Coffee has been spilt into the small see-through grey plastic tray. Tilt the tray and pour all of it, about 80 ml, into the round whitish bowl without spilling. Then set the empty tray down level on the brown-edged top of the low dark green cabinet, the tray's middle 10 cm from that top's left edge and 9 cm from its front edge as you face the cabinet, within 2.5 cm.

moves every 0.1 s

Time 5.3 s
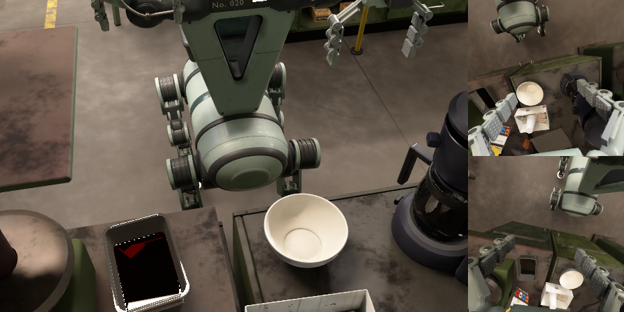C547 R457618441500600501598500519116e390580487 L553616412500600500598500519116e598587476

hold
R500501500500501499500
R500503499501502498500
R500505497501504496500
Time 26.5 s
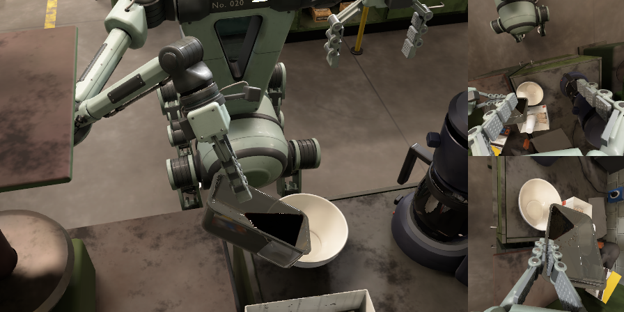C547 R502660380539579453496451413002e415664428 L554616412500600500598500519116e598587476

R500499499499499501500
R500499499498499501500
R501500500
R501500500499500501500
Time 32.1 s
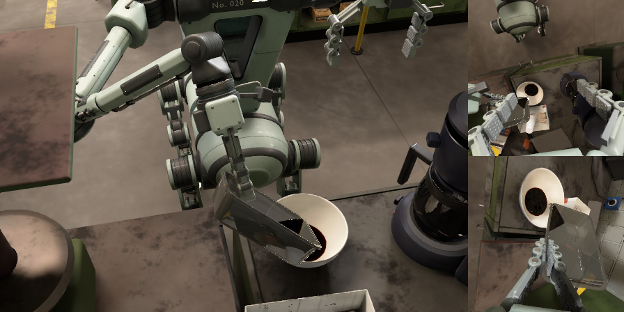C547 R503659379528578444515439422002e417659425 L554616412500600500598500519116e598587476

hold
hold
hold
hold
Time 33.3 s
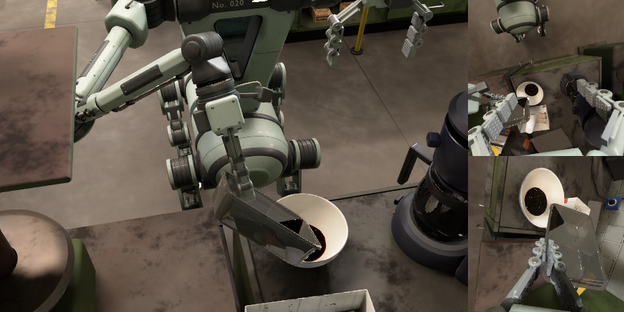C547 R503659379528578444515439422002e417659425 L554616412500600500598500519116e598587476

hold
hold
hold
hold
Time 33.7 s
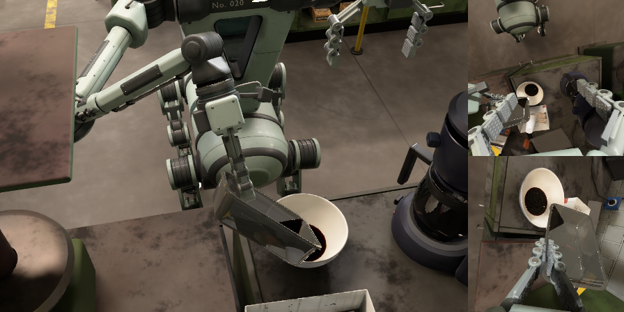C547 R503659379528578444515439422002e417659425 L554616412500600500598500519116e598587476

hold
R500499500499499501500
R501499500498499501500
R501499500498499502500
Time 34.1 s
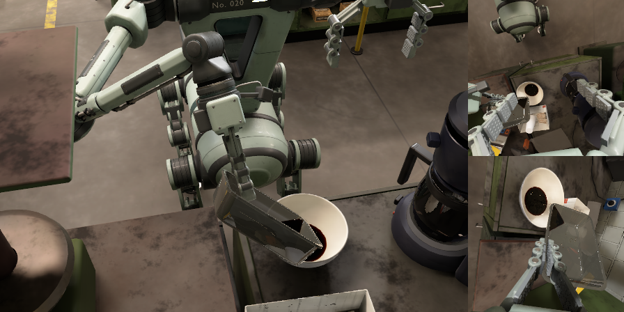C547 R504659379528578443517438423002e417658425 L554616412500600500598500519116e598587476

R501499500498499502500
R501499500498499502500
R501499500498499502500e503502499
R501499500498499502500
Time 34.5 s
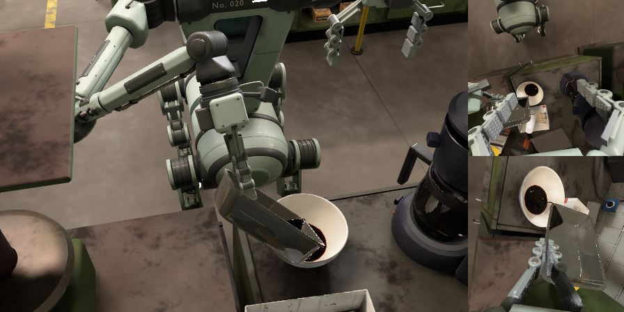C547 R504658379526577442520436425002e418658425 L554616412500600500598500519116e598588476

R501499500497498503500
R502499501497498503500
R502499501497499503500
R502499501497498503500
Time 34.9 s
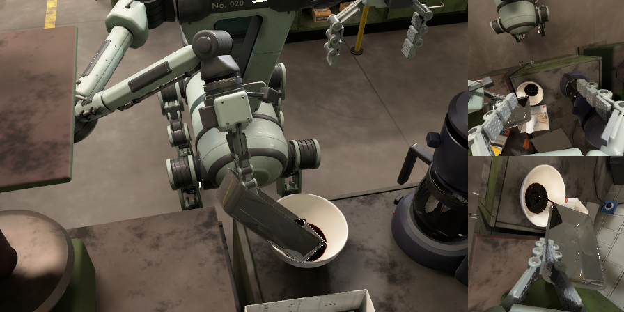C547 R505658379524575439525434429002e419657424 L554616412500600500598500519116e598588476

R502499501497498503500
R501499500496498503500
R502499500496498503500
R502499500497498503500
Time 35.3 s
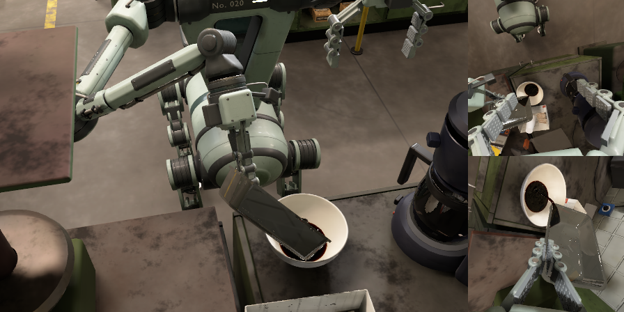C547 R505658379522573436531432433002e420657424 L553616412500600500598500519116e598588476

R502499501496498504500
R502499501495498504500
R502499501495497504500
R502498501496497504500
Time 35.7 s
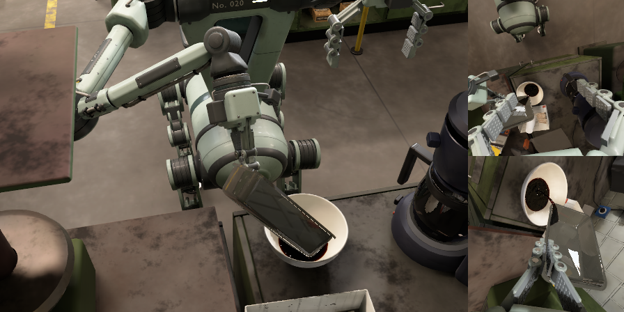C547 R506657380520570431538430439002e420655424 L554616412500600500598500519116e598588476

R502499501495497504500
R503499501494497505500
R503499501494497505500
R503498502494497505500e499491499
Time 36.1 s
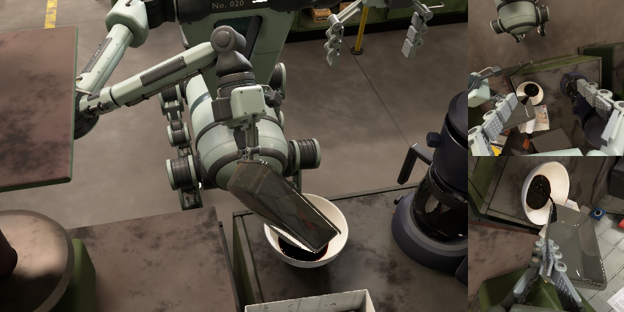C547 R508657380518565427546428447002e421654423 L554616412500600500598500519116e598588476

R503498502494497505500e497487500 Le501499500
R502498502494497505500
R503498503494497505500
R503500503493497505500
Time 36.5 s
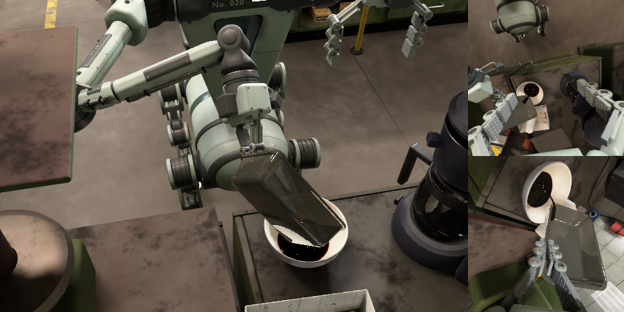C547 R509656381516559421553428457002e420650423 L554616412500600500598500519116e598587476

R503499502493496505500
R503499503493496505500
R503499503493496505500
R503499503492496505500
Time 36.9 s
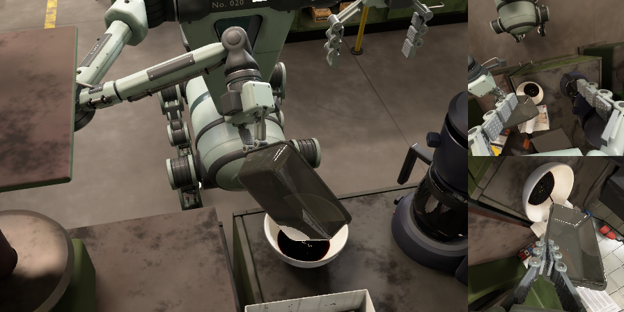C547 R510656382517552416562428468002e420649423 L554616412500600500598500519116e598587476

R502500503492497505500
R502500504492497505500e498494500
R502499504493497505500e496488501
R502499504493496504500e495485501 Le500499500
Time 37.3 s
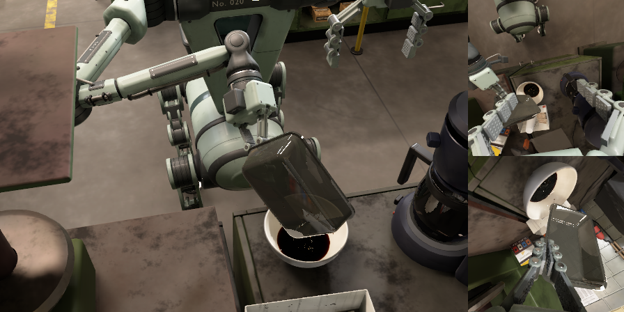C547 R511655384518542411568430480002e419647423 L554615412500600500598500519116e599587476

R502500503494497504500
R501502503495497504500
R501499502495497503500
R501500502496498502500
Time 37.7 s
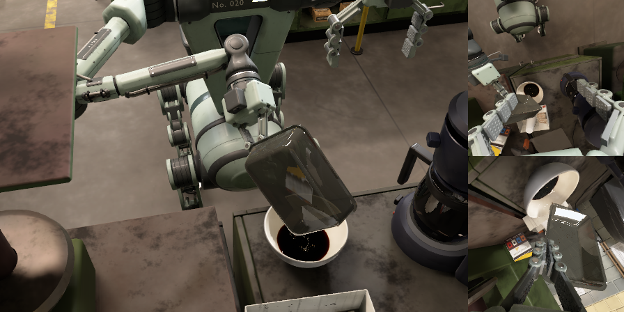C547 R511656385520536409573432489002e417644424 L553615412500600500598500519116e598587476

R501501501497499501500
R501501501498499501500
hold
R500499500499500500500
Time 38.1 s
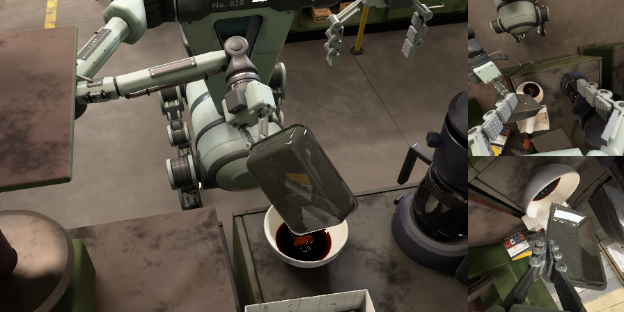C547 R512656385520534408574433491002e417644424 L553616412500600500598500519116e598587476

hold
hold
hold
hold
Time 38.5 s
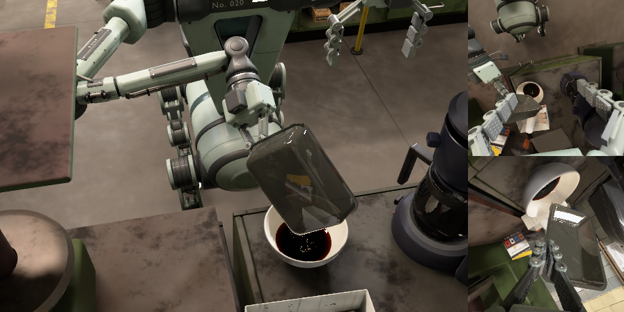C547 R512656385520533408573433492002e417645424 L554616412500600500598500519116e598587476

hold
hold
hold
hold
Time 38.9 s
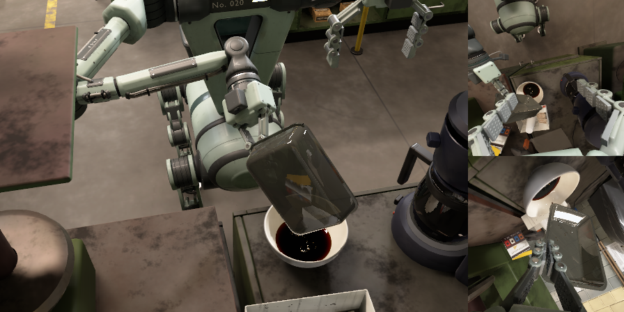C547 R512656385520533408573433492002e417645424 L554616412500600500598500519116e598587476

hold
hold
hold
hold
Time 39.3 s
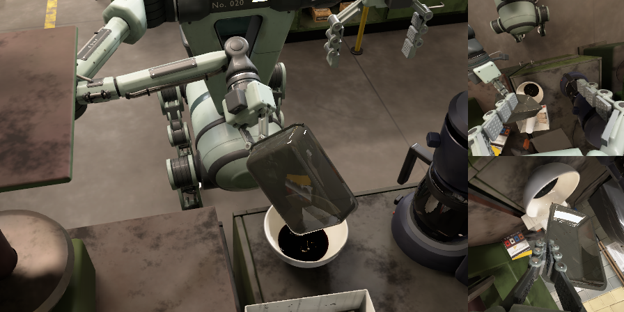C547 R512656385520533408573433492002e417645424 L554616412500600500598500519116e598587476

hold
hold
hold
hold
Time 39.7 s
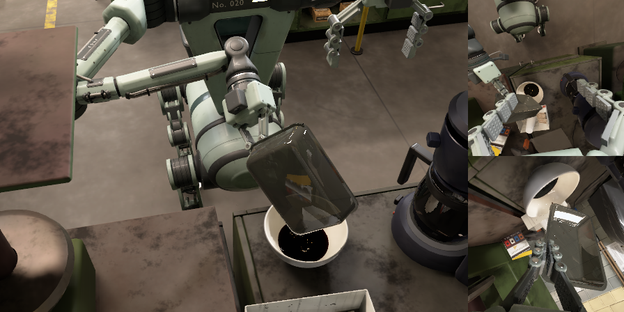C547 R512656385520533408573433492002e417645424 L554616412500600500598500519116e598587476

hold
hold
hold
hold
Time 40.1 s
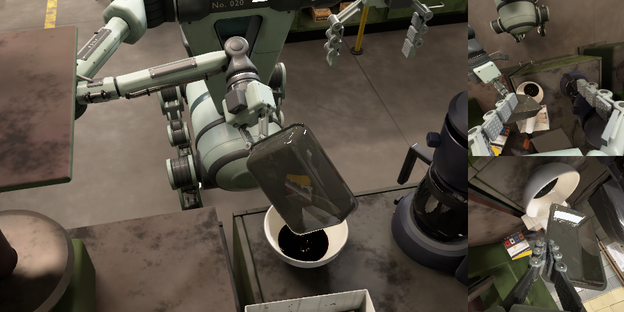C547 R512656385520533408573433492002e417645424 L554616412500600500598500519116e598587476

hold
R500500500501500499500
R499499499504501498500
R498497497506502497500
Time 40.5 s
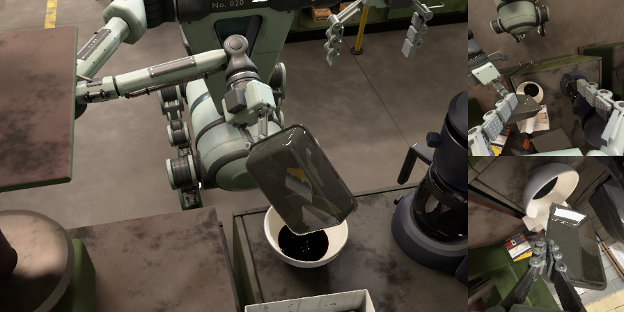C547 R511655385520537409572432488002e417644424 L554616412500600500598500519116e598587476

R498495496509504495500
R498493496511506493500
R499492498512507493500
R498492498511508492500
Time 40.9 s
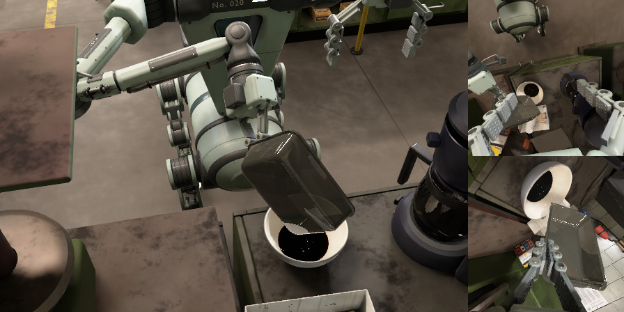C547 R511653383516550415563428470002e419643423 L554616412500600500598500519116e598587476

R497492498511509492500e506488498
R496493498511509492500e503482500 Le500500500
R496493499510509491500
R494496498510509491500
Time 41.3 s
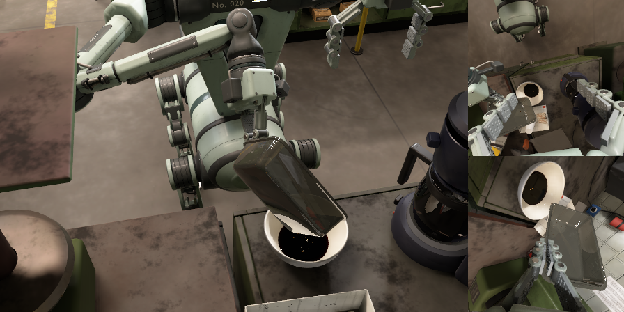C547 R509650383512562422548428450002e421638423 L554616412500600500598500519116e598588476

R493494498509509491500
R492496499509509490500e496493502
R491498499508510490500e493489503
R490498499508510490500
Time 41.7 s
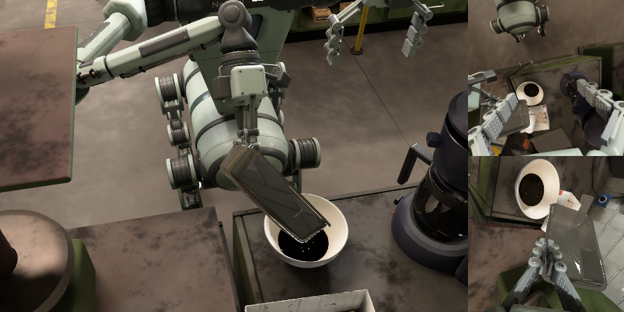C547 R505648382511570429528430435002e420636423 L554615412500600500598500519116e598587476

R491498500508510490500
R490499500508510490500
R489499500507510490500e489497505
R489500501506510489500e485492507 Le498502500
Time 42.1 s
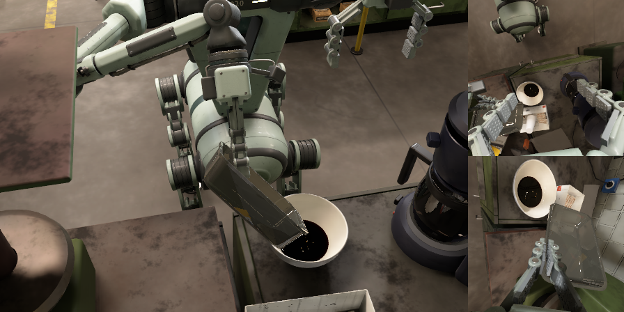C547 R501648382512576436507435424002e417636424 L554616412500600501598500519116e598588476

R490501501506510489500
R490501501506510488500
R489504500505510488500
R489504500505510489500
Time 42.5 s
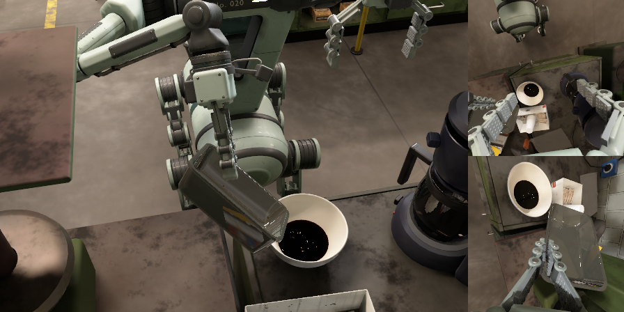C547 R496649383517579441483443419002e411637427 L554616412500600500598500519116e598587477

R490504502505510489500
R490505502504511488500
R490506502503511488500
R491507502503511488500
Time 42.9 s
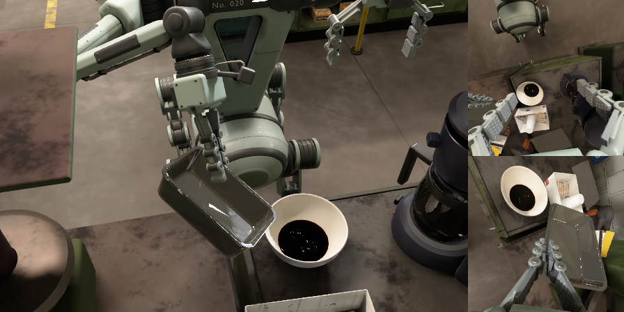C547 R492651384522579442460453421002e405642430 L553616412500600500598500519116e598587476

R491507502502511488500
R491508502502511489500
R492508502501511489500
R492508502501511488500
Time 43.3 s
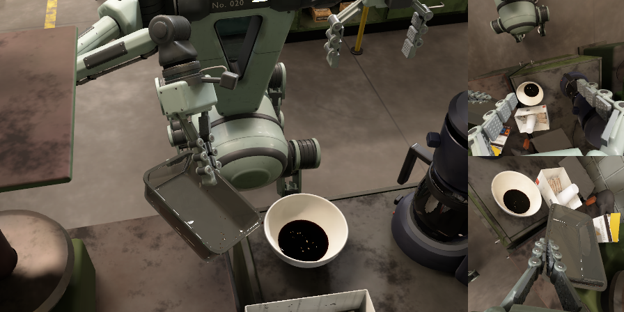C547 R488655385526576440440464429002e399647433 L554616412500600500598500519116e598587476

R493508502500511488500
R493509502500512489500
R493511501499512489500
R493513500498512489500
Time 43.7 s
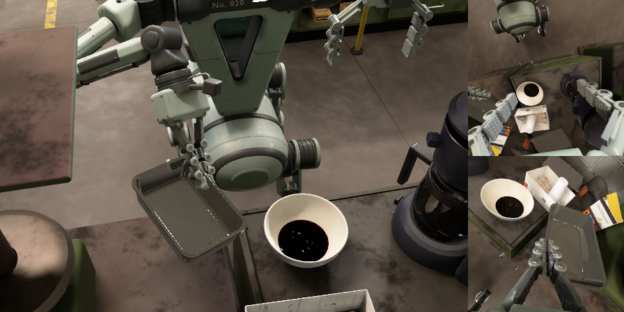C547 R485659385528570434423476442002e393652438 L554616412500600500598500519116e598587476

R493515499498512490500
R494517498498513491500
R494520498498513492500
R495522498498513494500
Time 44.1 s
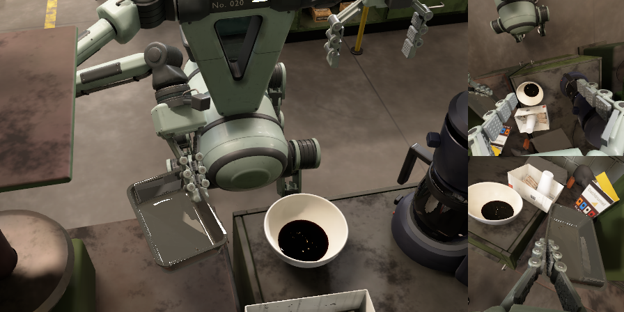C547 R483667384523564427410486459002e390657442 L554616412500600500598500519116e598587476

R495523497499512497500e502509501
R495523497499511499500
R495522498500508499500
R497522498500506500500
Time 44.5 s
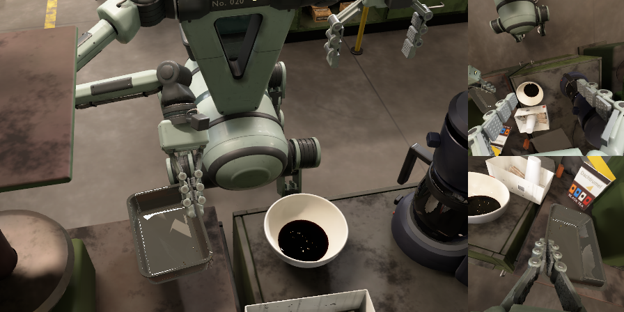C547 R481677383514563424405488473002e391662442 L554616412500600500598500519116e599587477

R498517499
R500511500
R500506500
R500503500
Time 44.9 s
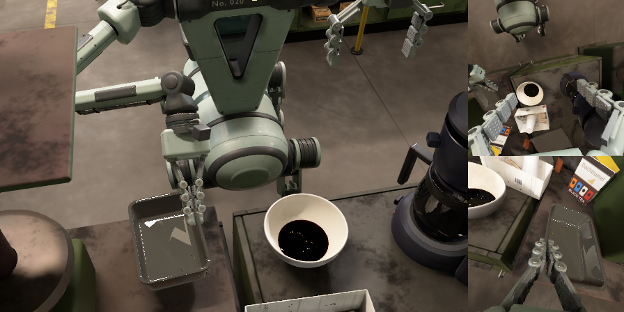C547 R480682383512563423404487474002e391664443 L554616412500600500598500519116e599587476

hold
hold
hold
R500501500
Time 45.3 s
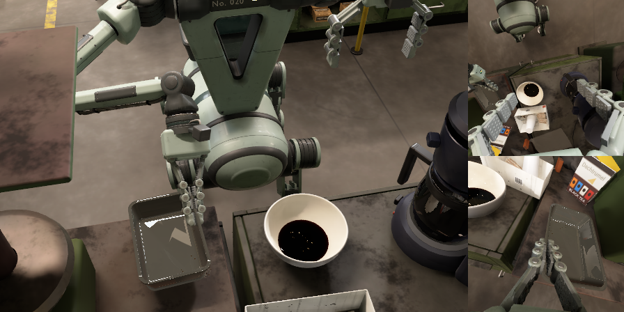C547 R480682383512563423404487474002e391665443 L554616412500600500598500519116e599587476

R499503500
R499505501
R500504501
R500504501
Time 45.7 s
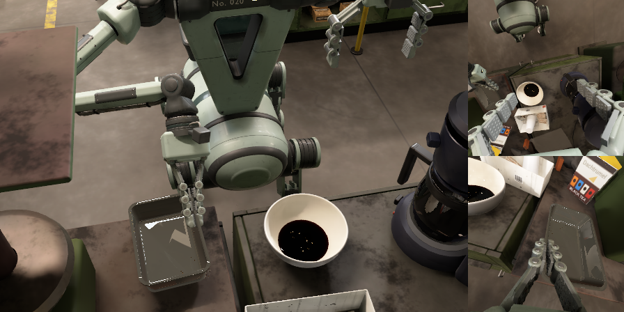C547 R480684383512563423404487474002e391665443 L554616412500600500598500519116e599587476

R500504501
R500503501
R500502501
R500501501
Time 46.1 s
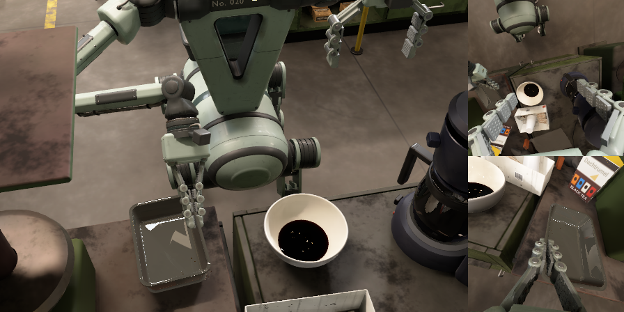C547 R480685383512563423404487474002e391666444 L554616412500600500598500519116e599587476

R500501501
hold
hold
hold
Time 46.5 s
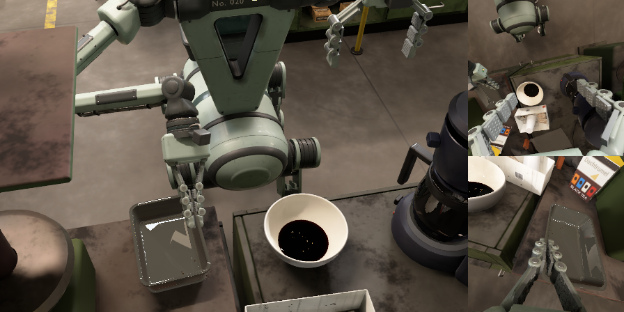C547 R480686384512563424404487474002e391666444 L554616412500600500598500519116e599587476

hold
R501501500
hold
hold
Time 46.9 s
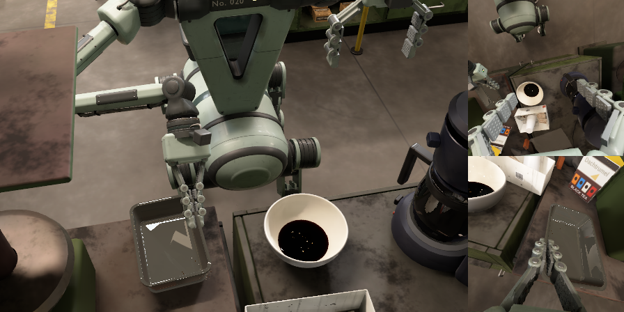C547 R480686384512563424404487474002e391666444 L554616412500600500598500519116e599587476

R500500500
hold
hold
hold
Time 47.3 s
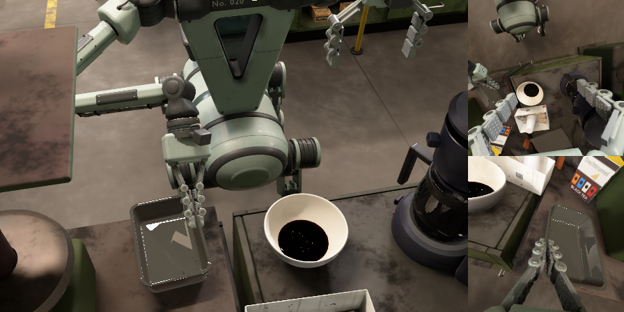C547 R481686384512563424404487474002e391666444 L554616412500600500598500519116e599587476

hold
hold
R500500500500500500534
hold
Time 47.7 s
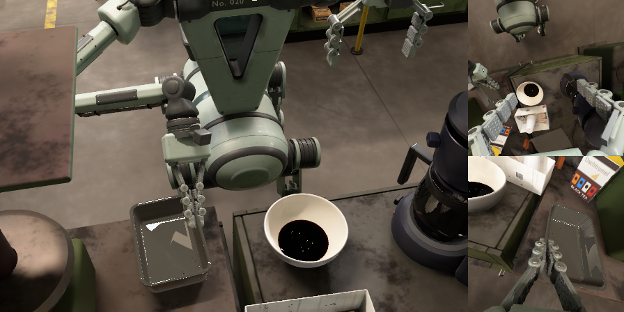C547 R481686384512563424404487474002e391666444 L554616412500600500598500519116e599587476

hold
hold
hold
hold
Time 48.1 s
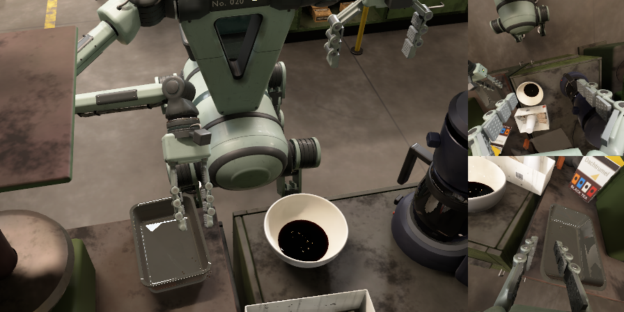C547 R480686384512563424404487474041e391666444 L554616412500600500598500519116e599587476

hold
hold
hold
hold
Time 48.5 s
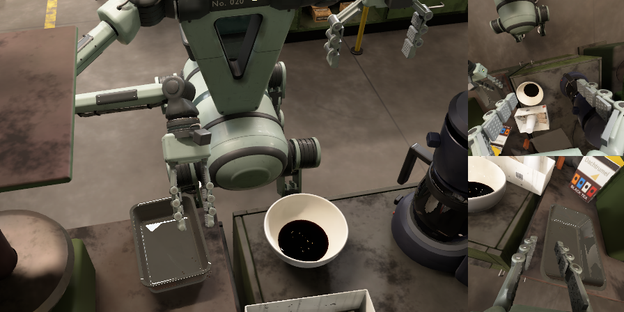C547 R481686384512563424404487474040e391666444 L554616412500600500598500519116e599587476

R499498501
R499495502
R499491503
R499489505
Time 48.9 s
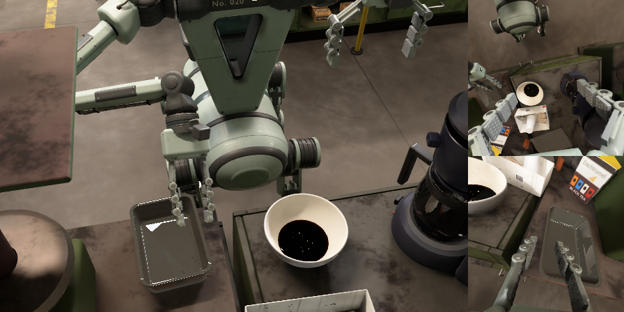C547 R480683385512563423404487474040e391665443 L554616412500600500598500519116e599587476

R499486507
R499484507
R499481507
R498480507
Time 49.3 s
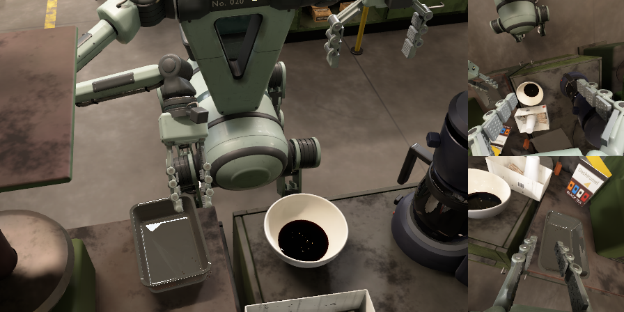C547 R480675388512563424404487474040e391663442 L554616412500600500598500519116e599587476

R497479507
R497478506
R497478506
R497478505
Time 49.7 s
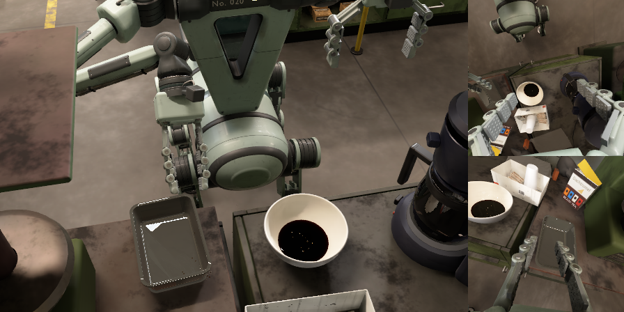C547 R478665391512563424404487474040e391658441 L554616412500600500598500519116e599587476

R496476505
R496476505
R497478504
R498481503
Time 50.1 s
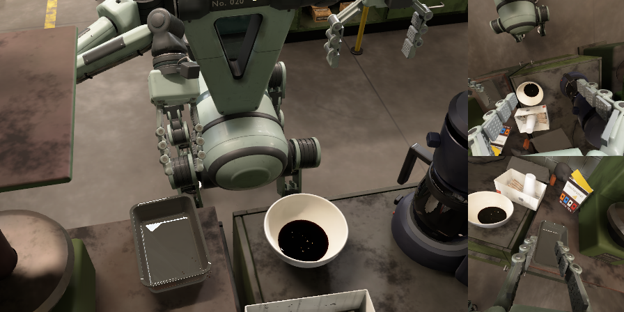C547 R477655393512563424404487474040e392654439 L554616412500600500598500519116e599587476

R499486502
R499491501
hold
R500499500
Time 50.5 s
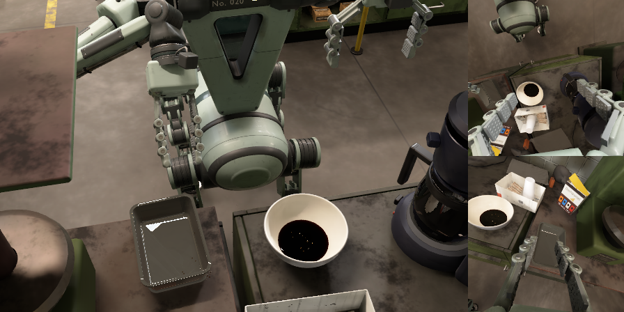C547 R476652393512563424404487474040e393652438 L554616412500600500598500519116e599587476

R500500500
hold
hold
hold
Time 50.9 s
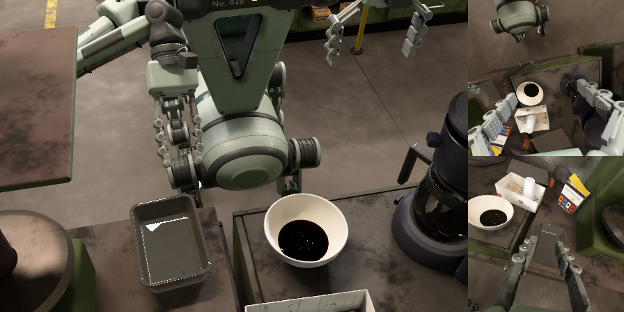C547 R476652393512563424404487474040e393652438 L554616412500600500598500519116e599587476

hold
hold
hold
hold
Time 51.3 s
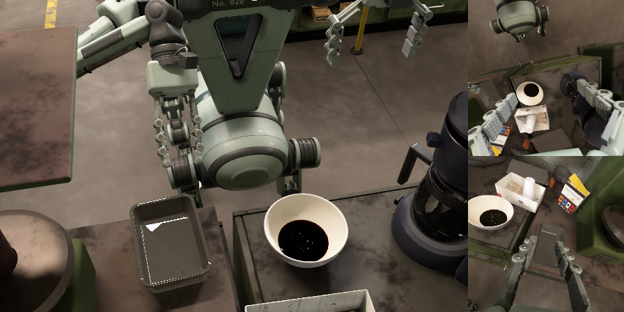C547 R476652393512563424404487474040e393652438 L554616412500600500598500519116e599587476

hold
hold
hold
hold
